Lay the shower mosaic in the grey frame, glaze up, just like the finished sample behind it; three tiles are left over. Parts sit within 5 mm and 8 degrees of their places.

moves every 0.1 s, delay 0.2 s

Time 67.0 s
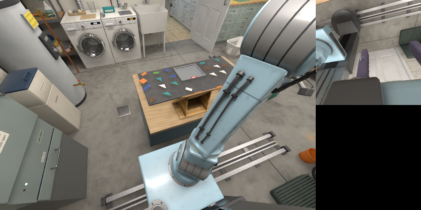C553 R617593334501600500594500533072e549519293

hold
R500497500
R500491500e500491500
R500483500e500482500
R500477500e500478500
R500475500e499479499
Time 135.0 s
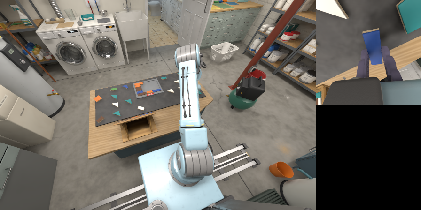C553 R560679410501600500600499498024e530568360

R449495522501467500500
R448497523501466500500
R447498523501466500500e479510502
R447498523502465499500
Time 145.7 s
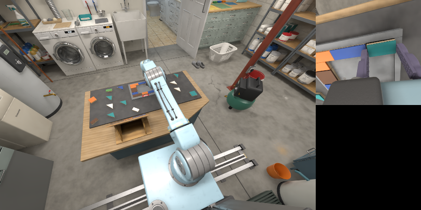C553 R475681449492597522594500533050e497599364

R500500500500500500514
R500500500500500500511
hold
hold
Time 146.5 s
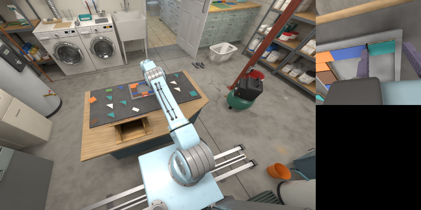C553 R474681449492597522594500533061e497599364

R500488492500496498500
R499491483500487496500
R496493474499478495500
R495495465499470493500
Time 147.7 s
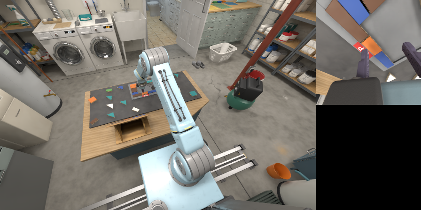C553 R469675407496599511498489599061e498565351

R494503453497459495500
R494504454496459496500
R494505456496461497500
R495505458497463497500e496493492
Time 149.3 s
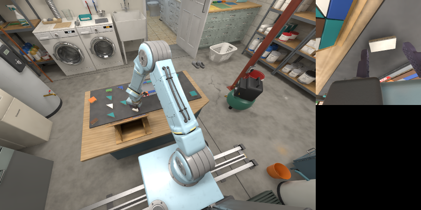C553 R464681370500600500407500538061e497559345

hold
hold
hold
R499500500500500500486
hold
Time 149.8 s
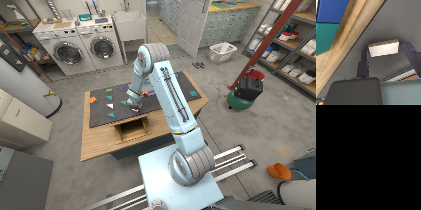C553 R464684370500600500407500538061e496560346

R500500500
R501500500500500500492
hold
R500500500
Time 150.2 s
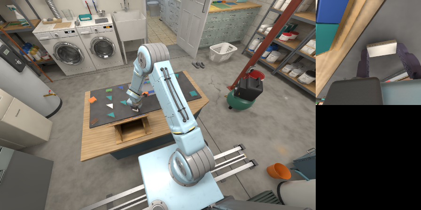C553 R464684370500600500407500538050e496560346

R500495500500500500504
R500487500
R502484506500503500500
R506487517500507500500
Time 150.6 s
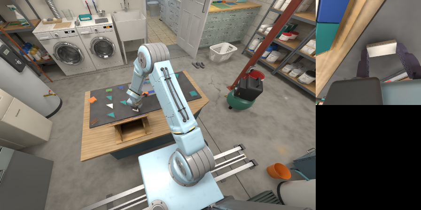C553 R464682370500600500407500538050e497558345

R511491530499511500500
R515493540499514500500
R518494547500517500500
R519496551501519500500
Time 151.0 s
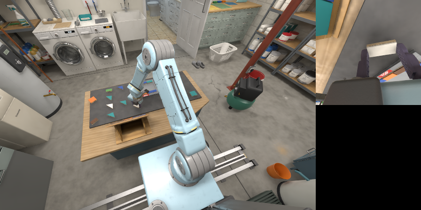C553 R467677380500600500413500549050e504559349

R519497553501519500500
R519499554500519500500
R520500553500519500500
R520501553500519500500
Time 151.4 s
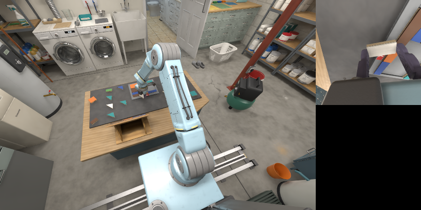C553 R476675402500600500430500572050e510567356

R519502552501519500500
R517503548501518500500
R514503540500515500500
R511503530500511500500
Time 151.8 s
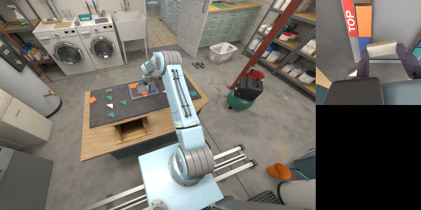C553 R484676425500600500454500589050e512581364

R507502519501507500500
hold
hold
hold
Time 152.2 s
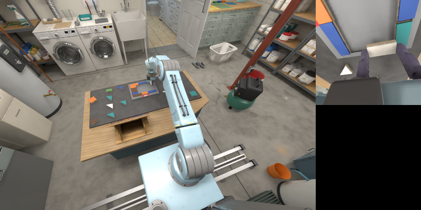C553 R488677436500600500468500595050e513589367

R500503501
R501507501
R501509500
R500509500
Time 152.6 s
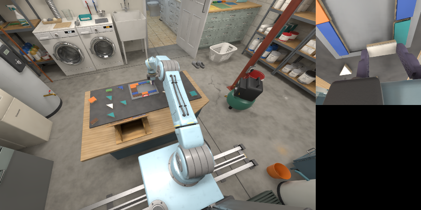C553 R488678437500600500468500595050e513590367

R500507501
R500503502
R501500502
hold
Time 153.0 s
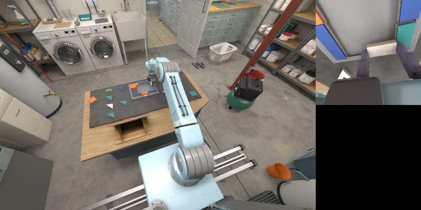C553 R489681437500600500468500595050e513593368

hold
hold
R500500500500501500514
R500500500500501500511
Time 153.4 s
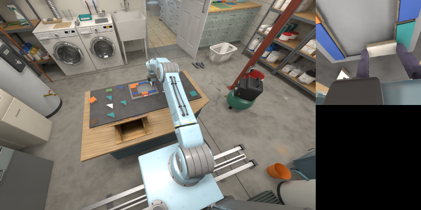C553 R489681437500600500468500595050e513593368

hold
hold
R500500499
R500499498
R501495498
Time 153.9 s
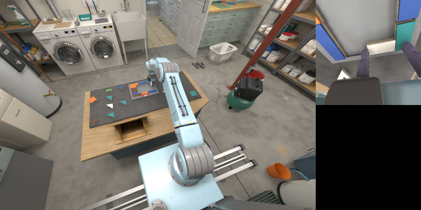C553 R489681437500600500468500595061e513593368

R501489499
R495488495500501500500
R485492487500503500500
R474495477500506500500
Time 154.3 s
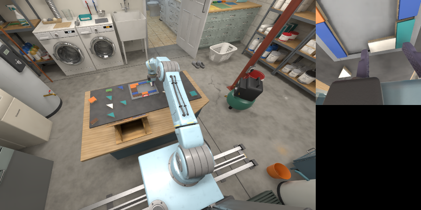C553 R489678437500600500469500595061e513589367

R466496469500509500500
R459496463500511500500
R456497461500512500500
R455498460500512500500
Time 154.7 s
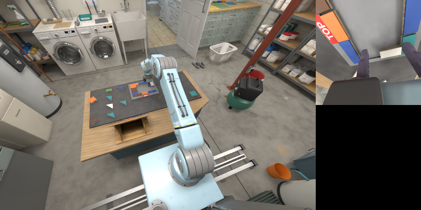C553 R476676425499600501479499598061e504579361

R455498460499512500500
R455499459499512500500
R455499460500512500500
R454500459500512500500
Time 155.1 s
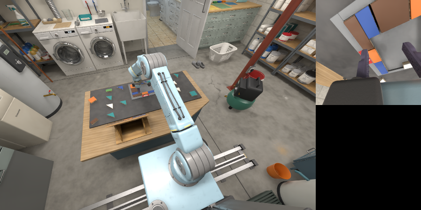C553 R457675408499600500498500600061e491573352

R454500459500512500500e464495472
R455501460500512500500
R454501459500512500500
R455502460499512500500
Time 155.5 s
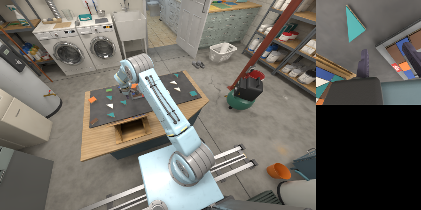C553 R437675390499600501516500599061e476570340

R455502460499512500500
R455502459500512500500
R454502460500512500500
R454503460500512500500
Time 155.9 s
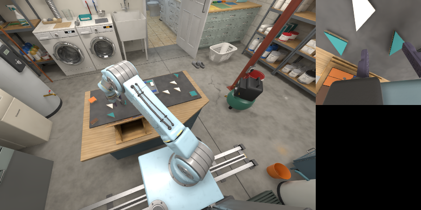C553 R417675372499600500534500594061e463572328

R454504460500512500500
R457503461500511500500
R459503463500510500500
R466503470500509500500
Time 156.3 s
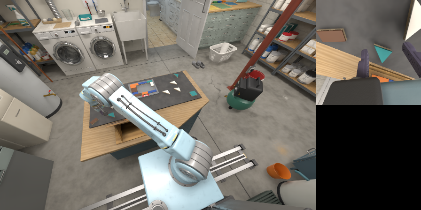C553 R397677354500600500551500586061e451579315

R474503477500507500500
R484502486500504500500
hold
hold
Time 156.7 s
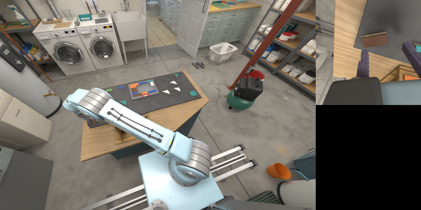C553 R383678342500600500562500579061e445585307

R500500500
hold
R499504500
R498510502
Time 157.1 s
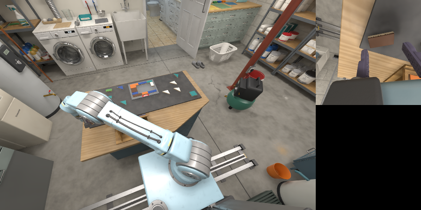C553 R382678341500600500562500579061e445585307

R498513502500501500500
R499512501
R500508500
hold
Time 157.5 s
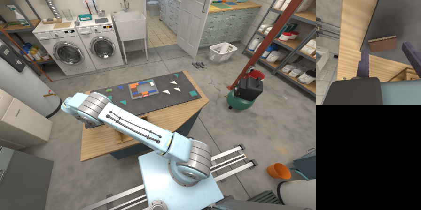C553 R382682341500600500562500578061e444589308

hold
hold
R500500500500500500486
hold
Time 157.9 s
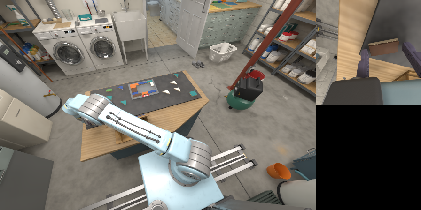C553 R382684341500600500563500578061e444590308

hold
hold
R500496500500500500492
R500487500
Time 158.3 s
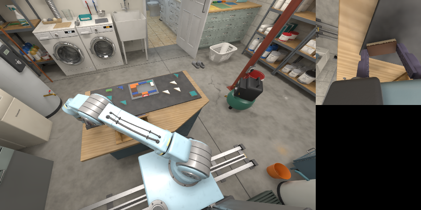C553 R382684341500600500563500578050e444590308

R505484505500498500500
R515489514500495500504
R527494525500493500500
R537495534500490500500
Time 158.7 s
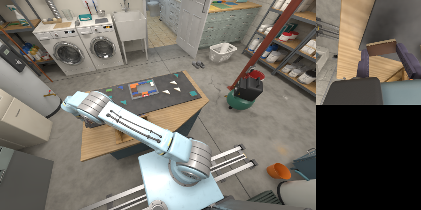C553 R384678344500600500560500580050e446585309

R543495538500488500500
R546495542500487499500
R547496543500487499500
R547497543500487500500
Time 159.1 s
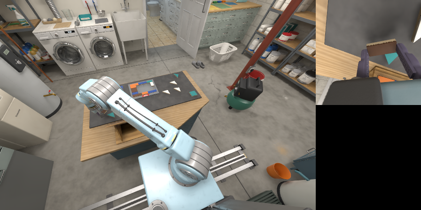C553 R402676361500600500545500589050e456576321

R548498543500487500500
R548498544500487500500
R547499543500487500500
R548499544500487500500e530499527
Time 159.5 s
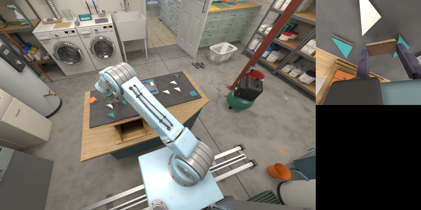C553 R423675380500600500526500597050e469572335

R547500543500487500500
R547501544500486500500
R547501544500486500500
R548501543500487500500
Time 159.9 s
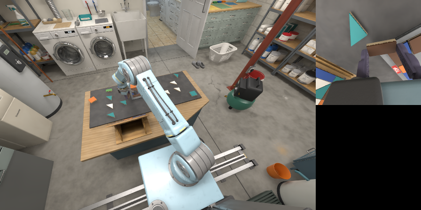C553 R444675399500600500505500600050e483573347

R548501544501487500500
R547501544501487500500
R545502542500487500500
R543502539500488500500
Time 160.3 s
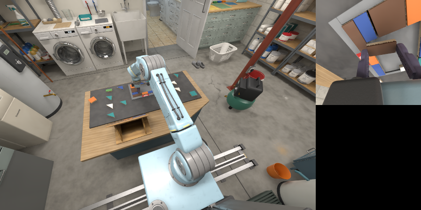C553 R465676418500600500485500599050e498579358

R536502533500490500500
R527502525500492500500
R516502515500495500500
R507501506
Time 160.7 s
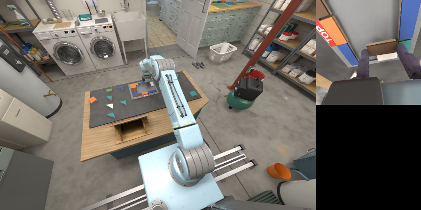C553 R481677433500600500470500595050e508588365

hold
hold
R499502500
R499505501
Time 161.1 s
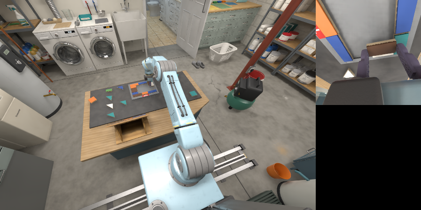C553 R483677434500600500468500595050e509589366

R499508501
R500509500
R500507501
R501503502
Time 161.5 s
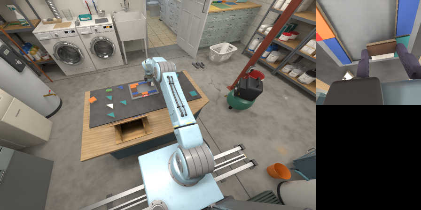C553 R483680435500600500468500595050e509592366

hold
hold
hold
R500500500500500500515
R500500500500500500511
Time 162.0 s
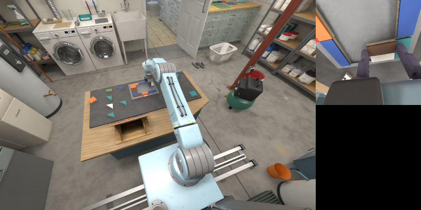C553 R483681435500600500468500595050e509593367

hold
hold
R500500499
R501500498
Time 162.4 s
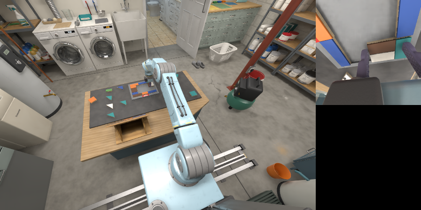C553 R483681435500600500468500595061e509593367

R501496498
R501489498
R494487497500498500500
R484490493500496500500
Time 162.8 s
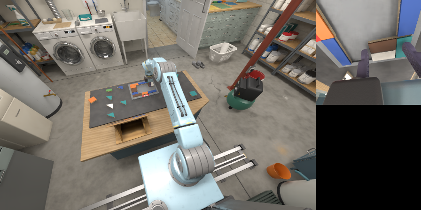C553 R483679434500600500468500595061e509590366

R471493488500493500500
R460494484500491500500
R452496481500489500500
R449497480500489500500
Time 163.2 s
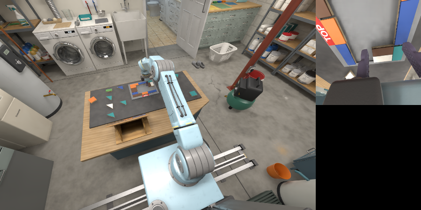C553 R472675430500600500459500591061e503587363

R449499479500488500500
R449501479500488500500
R448502479500488500500
R448503479500488500500
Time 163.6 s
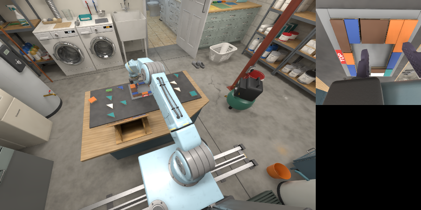C553 R449674421500600500443500582061e491589359

R449504480500489501500
R453505481500490500500
R462504485500491500500
R471504488500493500500
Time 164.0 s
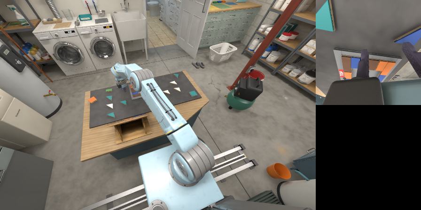C553 R427676412500600500430500571061e478597353

R482503493500496500500
hold
R499500500
hold
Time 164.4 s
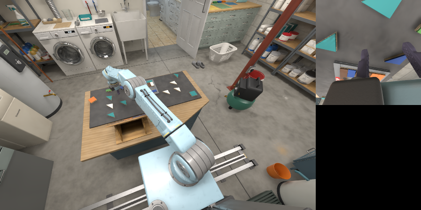C553 R418677408500600500425500566061e472603351

hold
B500504500
R500500500 B500513500
B500526500
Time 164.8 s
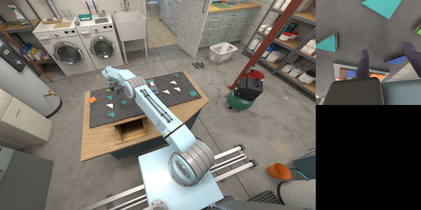C553 R418677408500600500425500566061e472603351

B500539501
B500550501
B500556501
B501558500
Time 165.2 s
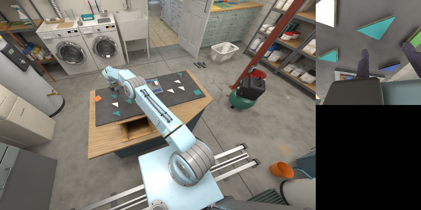C553 R418677408500600500425500566061e472603351

B501557500
B500552500
B500544501
B500533501
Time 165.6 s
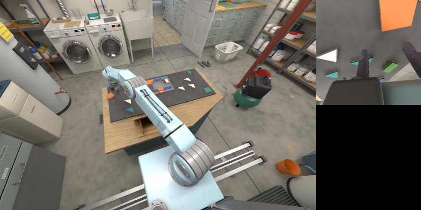C553 R419677408500600500425500566061e473603351

B500519500
hold
hold
hold
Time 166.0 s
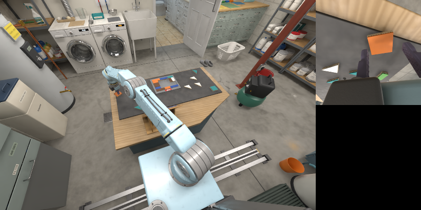C553 R419677408500600500425500566061e473603351

hold
hold
hold
R502508502
R503516503
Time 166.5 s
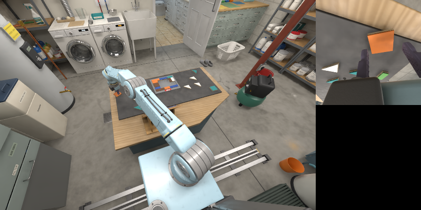C553 R418677408500600500425500566061e472603351

R502517502
R500511501500501500500
R500506500
hold
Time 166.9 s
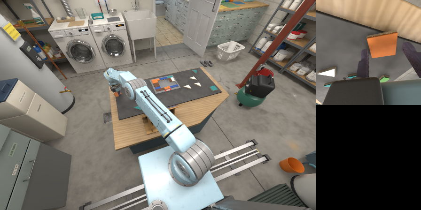C553 R419683409500600500425500567061e472608351

hold
hold
R500500500500500500486
hold
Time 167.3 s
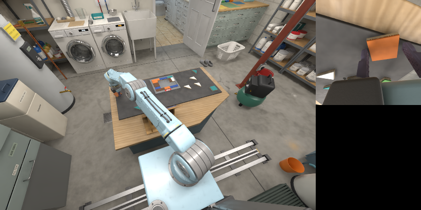C553 R419684409500600500426500567061e472608352

hold
hold
R500500500500500500492
hold
